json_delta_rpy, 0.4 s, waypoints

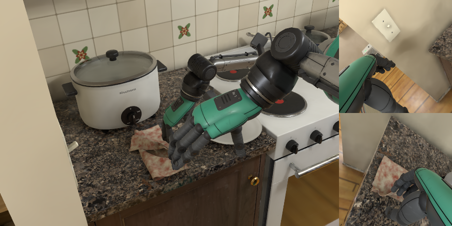R 322 -477 68, -22 4 -97, 95 -21 -22, 32, tips 15 24 124, 21 70 125, 4 70 125, -13 71 122, -28 73 109. L 425 -180 281, 8 -8 -99, -94 33 -10, 96, tips 15 12 123, 21 -106 124, 4 -106 125, -13 -107 122, -28 -104 102. Camera 669 220 669, -34 -77 -54, -90 44 -6

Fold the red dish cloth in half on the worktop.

{"right": {"position": {"x": 84.9, "y": -94.1, "z": 12.7}, "rotation": {"roll": -0.3, "pitch": 0.0, "yaw": 10.6}, "thumb": {"thumb_x": 0.2, "thumb_y": 0.1, "thumb_z": -0.1}, "index": {"index_x": 0.0, "index_y": 0.4, "index_z": -0.2}, "ring": {"ring_x": 0.0, "ring_y": 0.5, "ring_z": -0.1}, "little": {"little_x": 0.0, "little_y": 0.2, "little_z": 0.0}}, "left": {"position": {"x": -55.1, "y": -112.3, "z": -103.9}, "rotation": {"roll": -3.7, "pitch": -8.1, "yaw": -26.3}}}
